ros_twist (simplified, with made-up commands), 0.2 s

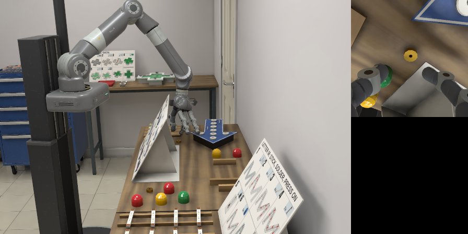R 483 225 72, -10 -14 -98, 71 -71 3, 50, tips 0 -44 176, 30 125 157, 0 29 178, -30 125 157. Base. Camera 873 -1678 700, -20 94 -28, 98 20 -3

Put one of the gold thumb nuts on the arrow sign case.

twist: {linear: {x: 0.000, y: 0.000, z: 0.000}, angular: {x: 0.00, y: 0.00, z: 0.00}}
gripper: {position: 0.037}
thumb: {thumb_x: 0.000, thumb_y: 0.033, thumb_z: 0.000}
index: {index_x: 0.000, index_y: 0.000, index_z: 0.000}
middle: {middle_x: 0.000, middle_y: 0.000, middle_z: 0.000}
ring: {ring_x: 0.000, ring_y: 0.000, ring_z: 0.000}
cmd_vel: {linear: {x: 0.000, y: 0.000}, angular: {z: 0.00}}
